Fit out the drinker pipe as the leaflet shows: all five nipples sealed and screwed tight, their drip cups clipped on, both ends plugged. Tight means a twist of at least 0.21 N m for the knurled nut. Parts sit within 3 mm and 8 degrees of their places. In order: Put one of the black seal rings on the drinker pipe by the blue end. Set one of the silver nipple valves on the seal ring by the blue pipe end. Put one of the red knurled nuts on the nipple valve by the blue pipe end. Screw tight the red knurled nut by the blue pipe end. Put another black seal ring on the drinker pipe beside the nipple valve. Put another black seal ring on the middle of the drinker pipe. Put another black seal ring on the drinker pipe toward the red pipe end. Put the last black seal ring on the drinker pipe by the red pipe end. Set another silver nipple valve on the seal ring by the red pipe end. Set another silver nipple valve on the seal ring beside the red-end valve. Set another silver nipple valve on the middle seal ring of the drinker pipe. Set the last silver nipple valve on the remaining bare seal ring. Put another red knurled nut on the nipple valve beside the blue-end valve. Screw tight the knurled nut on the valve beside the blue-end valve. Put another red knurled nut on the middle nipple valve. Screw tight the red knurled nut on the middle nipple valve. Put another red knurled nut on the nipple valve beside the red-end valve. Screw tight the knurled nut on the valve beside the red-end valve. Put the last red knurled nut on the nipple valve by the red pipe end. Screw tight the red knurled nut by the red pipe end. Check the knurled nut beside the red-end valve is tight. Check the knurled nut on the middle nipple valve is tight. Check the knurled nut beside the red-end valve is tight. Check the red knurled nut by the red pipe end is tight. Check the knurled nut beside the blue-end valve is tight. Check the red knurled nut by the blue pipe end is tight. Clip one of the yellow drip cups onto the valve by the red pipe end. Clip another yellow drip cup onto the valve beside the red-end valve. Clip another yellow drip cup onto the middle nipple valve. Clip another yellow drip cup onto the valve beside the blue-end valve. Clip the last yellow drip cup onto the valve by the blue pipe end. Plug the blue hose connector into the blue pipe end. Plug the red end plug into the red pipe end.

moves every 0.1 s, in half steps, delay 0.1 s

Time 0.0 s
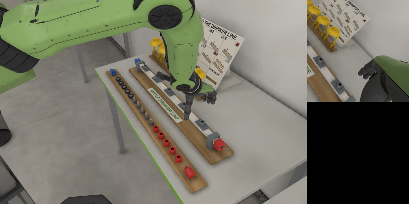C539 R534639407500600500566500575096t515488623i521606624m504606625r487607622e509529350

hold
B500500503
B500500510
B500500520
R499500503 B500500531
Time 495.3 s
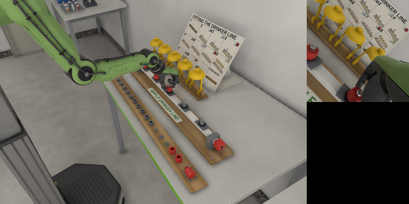C539 R512672483506599492577500563019t515523624i515571625m506544574r490540566e436607426

R495498504485470486500
R496500501487472485500
R496502501487472485500
R496502501486472483500
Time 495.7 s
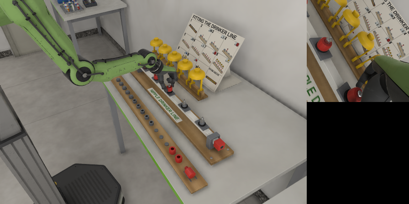C539 R512672483519597484563500578019t515523624i515571625m506544574r490540566e434608426

R496500501488472481500
R494502500490472480500
R494502500489474478500
R494502500489474478500
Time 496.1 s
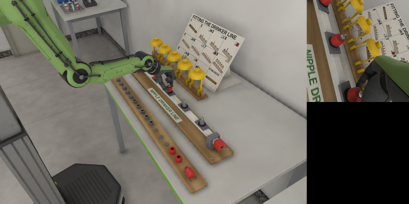C539 R512672483536592482546500589019t515523624i515571625m506544574r490540566e431609425

R496502499489476478500
R496502501491478478500
R496502499494482481500
R496502499496490489500
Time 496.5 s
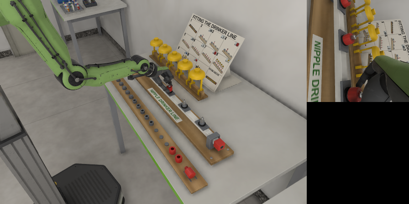C539 R512672483552584483530501595019t515523624i515571625m506544574r490540566e427610424

R500500500
hold
hold
Rt501504500i500497500
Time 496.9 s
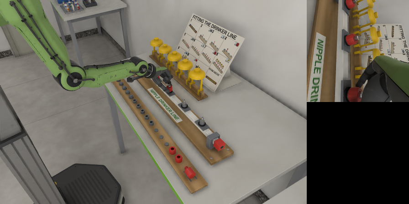C539 R512672483556582484527501596019t515523624i515571625m506544574r490540566e426610423

Ri500496500
Rt500504500
Rt500504500i500496500
Rt500499500i499500500
R500498500502506508500t500505499i500494499m500500499r500500499
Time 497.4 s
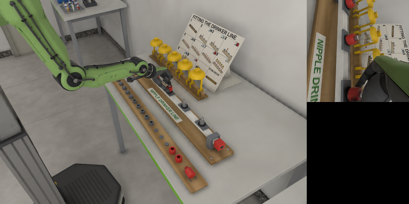C539 R512672483555582484528501596014t515527624i515568625m506544574r490540566e426610423

R503498501505514515500t501511497i502489497m500500497r500500497
R504498501508520519500t501512497i502487497
R504498501508522520500t500509498i501491498m500500497r500500497
R504498501509524522500t501510498i501490498m500500497r500500497
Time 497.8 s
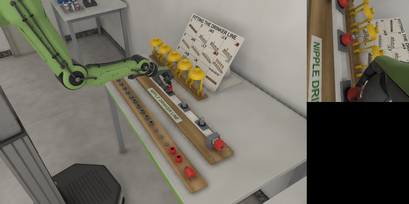C539 R512672483547586482535500594011t515529624i516566625m506544572r490540564e428609424

R504498501509524522500m500500497
R504498499510526520500t502512497i501489497m500500497r500500497
R504498499512526517500t502513497i501489497m500500497r500501497
R504498499512526517500t503514497i501488497m500500497
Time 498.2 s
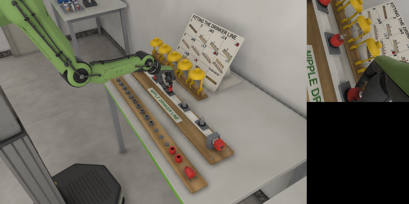C539 R512672483530594482551501586011t514528624i516565625m506544568r490540560e432608426

R504498499512526517500m500500497r500501498
R504498499513528515500m500500497r500501498
R504498499513528515500t503514496i502487496m500501498
R504498499515528514500r500501499
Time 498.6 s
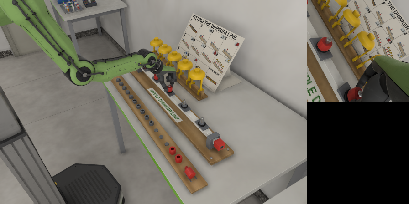C539 R512672483516598486566500575011t514529624i515566625m507544564r490541557e434608426

R504500499514528512500i502486496r500502499
R504500499514528512500t503515495
R504498499516528510500t504516495
R501498497516528510500
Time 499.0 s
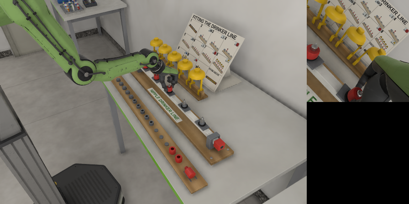C539 R512672483504600493580501560011t514529624i515565625m507545563r490543556e436607426

R501500497516528510500
R501500497518528509500i502486496
R501500497517528507500
R501500497519528507500
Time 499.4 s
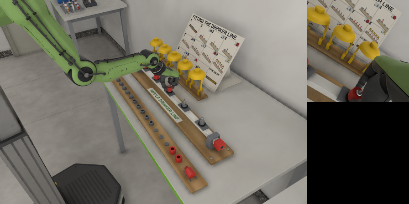C539 R512672483497600505590501543011t515529624i515565625m507545563r490544556e436607425

R501500496519526507500
R501500496521526506500
R501500496520526504500
R501500496522526504500
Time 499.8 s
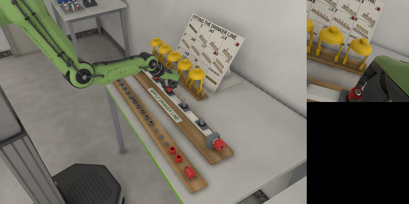C539 R512672483495598519597500525011t515529624i515565625m507545563r490544556e434608422

R501502497524524503500
R499502496524524503500
R499502496524522503500
R499502496521518502500
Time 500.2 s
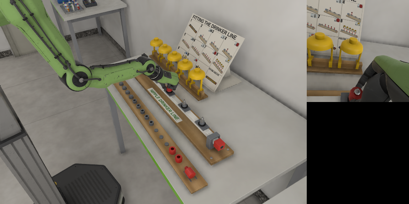C539 R512672482497593536600500508011t515529624i515565625m507545563r490544556e432609419

R501500496519514500500
R501500497
R502500499504504501500
hold
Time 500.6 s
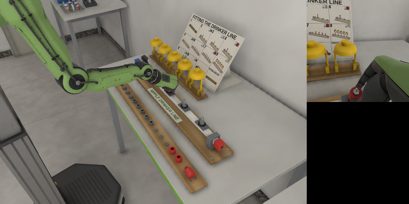C539 R512672482501588547600500497011t515529624i515565625m507545563r490544556e430609417

hold
Rt503512497i502490497
Rt501504499i501496499
Rt500499500i500501500
Rt500498500i500502500
Rt500498500i500504500
Rt500497500i500504500
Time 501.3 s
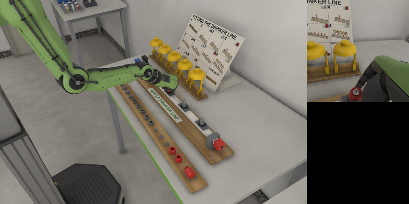C539 R512672482501588548600501497014t515526624i515566625m507545563r490544556e430609417

hold
Rm500500501r500499501
R498500501497498499500m500499505r500498505
R499500503491492499500m500498507r500499505
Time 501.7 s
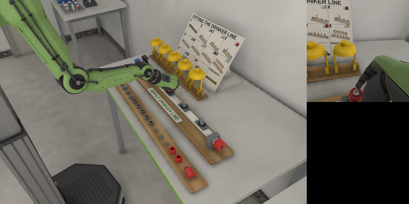C539 R512672482501588548600501497019t515523624i515570625m507545564r490543556e430609417

R499498504481486500500i500501500m500499507r500499505
R502498506475480499500m500500506r500499505
R502498506474476498500m500501503r500499504
R499500504474474498500m500500502r500499503
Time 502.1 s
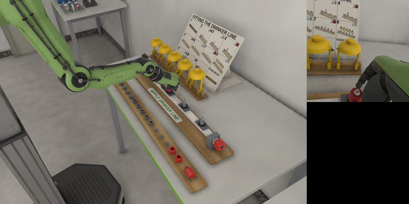C539 R512672483497593536600500508019t515523624i515571625m507543572r490541563e432609419

R499498504476474497500
R500496506477474494500m500500501
R499498504477472494500r500500501
R499498504479472494500
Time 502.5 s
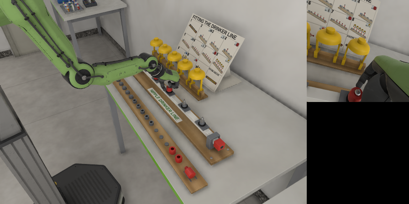C539 R512672483495598519596500526019t515523624i515571625m507543574r490540565e434608422

R499500504479472494500
R497500505481470491500
R497500505482470491500
R497500503482470491500
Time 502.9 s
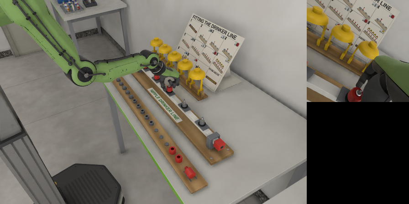C539 R512672483498600503589500546019t515523624i515571625m507543574r490540566e436607425

R499500503482470491500
R499498503484470488500
R497500503486472488500
R495500504486472488500
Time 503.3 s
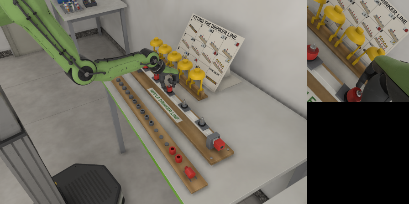C539 R512671483506599491577500563019t515523624i515571625m507543574r490540566e436607426

R495502504485470486500
R496500501486470483500
R496502501486472483500
R496502501486472483500
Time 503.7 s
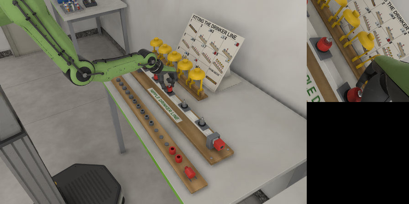C539 R512671483520597484562500578019t515523624i515571625m507543574r490540566e434608426

R496502501488472481500
R496500499490472480500
R494500500490474480500
R494502500489474478500
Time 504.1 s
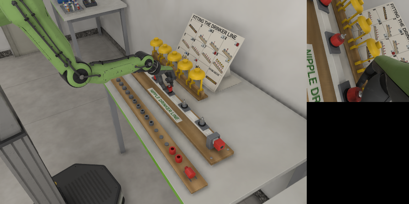C539 R512671483536592481546500589019t515523624i515571625m507543574r490540566e431609425

R494504500491474478500
R496502499491478478500
R496502499494482481500
R498502501496490489500
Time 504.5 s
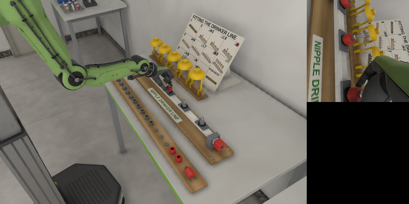C539 R512672482552583483530501595019t515523624i515571625m507543574r490540566e427610423

hold
hold
R500500500
Rt500504500i500497500
Rt500505500i500496500
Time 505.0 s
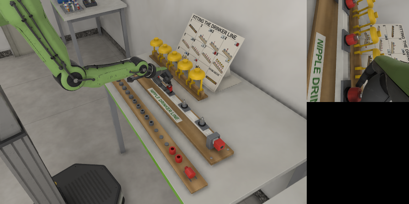C539 R512672483556581484527501596019t515523624i515571625m507543574r490540566e426610423

Rt500505500i500496500
Rt500505500i500496500
Rt500499500i500495500
Rt500503499i500497499
Rt501510497i501492497m500500498r500500498
Rt502516496i502487496m500500497r500500497
